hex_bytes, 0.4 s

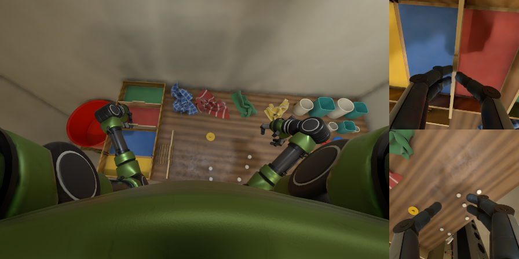R 361 726 241, 0 100 0, 71 0 -71, 45, tips 0 -32 146, 12 30 147, -12 30 147. L -372 833 358, -1 100 -8, 8 8 99, 1, tips 0 9 144, 12 -9 146, -12 -9 146. Base. Head 0 69. Camera 942, 0 93 36, 100 0 0

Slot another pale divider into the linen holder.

800800800800800800A478008008008008008008008008008008168A9800800800FFF800800800800800800800800800800800800800800
